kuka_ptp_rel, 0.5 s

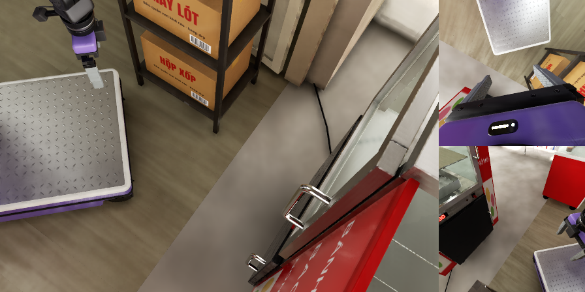R joints 48 -41 1 145 1 -104 -48, 385 -92 708, 0 0 -100, 0 100 0, 110. Torso joints 418. Camera 533 -738 1596, 12 38 -92, 98 -19 5

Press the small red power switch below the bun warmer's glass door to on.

PTP_REL {A1 2.12, A2 5.22, A3 1.93, A4 -3.31, A5 4.58, A6 1.01, A7 0.78}
